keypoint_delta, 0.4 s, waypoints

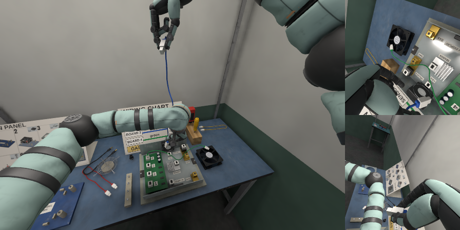R -22 16 314, -9 96 -25, -94 0 33, 1, tips 13 30 104, 13 48 106, 5 38 52. L -2 411 385, -57 78 27, -81 -46 -37, 34, tips 12 -7 104, 13 -71 105, 5 -36 62. Base. Camera 642, 0 57 82, 100 0 0

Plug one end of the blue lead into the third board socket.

R500500500496500501504500498t503527488i506474486m500500500 L497505502502501499494497498t500498500i500501500m500500500 B500500500
